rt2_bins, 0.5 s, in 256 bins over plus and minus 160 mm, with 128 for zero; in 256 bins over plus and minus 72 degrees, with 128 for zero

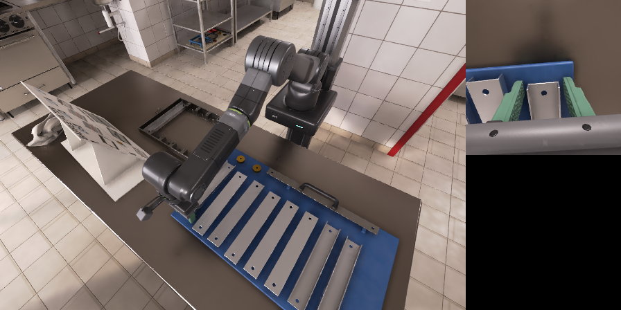R 795 -61 902, 0 0 -100, -4 -100 0, 50. Base. Camera 923 223 1510, -51 -37 -78, -57 82 -2

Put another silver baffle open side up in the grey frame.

0 104 132 149 128 128 128 139 128 128 128
